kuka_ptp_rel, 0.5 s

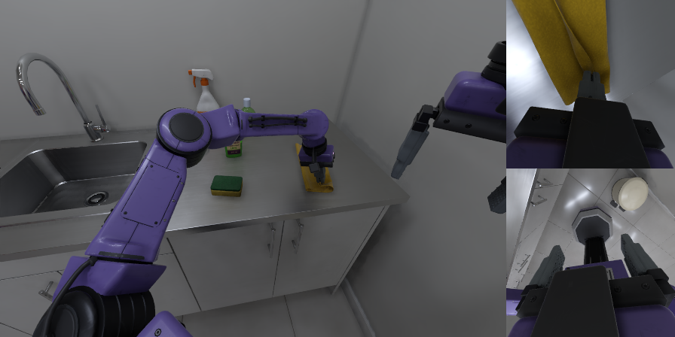R joints 152 14 65 75 102 128 -172, 423 -42 300, 0 0 -100, 0 -100 0, 94. L joints 119 25 49 67 -28 -69 55, 667 159 28, 23 -25 -94, 15 -95 29, 2. Torso joints 661. Camera 121 49 478, 64 45 -63, 58 -82 0

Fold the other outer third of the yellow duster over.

R: PTP_REL {A1 -0.02, A2 0.05, A3 -0.01, A4 0.02, A5 -0.01, A6 -0.01, A7 -0.03}
L: PTP_REL {A1 2.01, A2 3.44, A3 -0.77, A4 4.66, A5 -0.77, A6 1.50, A7 -0.17}
L: GRIP(11.8)
